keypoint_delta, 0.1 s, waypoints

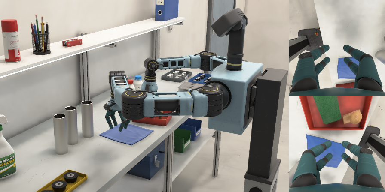R 28 716 1948, -6 100 -7, 95 3 -31, 24, tips 18 -20 131, 19 20 131, -19 20 131, -19 -20 130. L -109 689 1608, 1 100 -1, -84 1 55, 33, tips 19 23 131, 19 -26 131, -19 -26 131, -19 27 131. Camera 839, 0 32 95, 100 -1 0

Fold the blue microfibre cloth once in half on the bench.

R494530423512501526512499503t500499501i500501501m500502501r500499501 L551540619504499498492501506t500498500i500505500m500505500r500495500
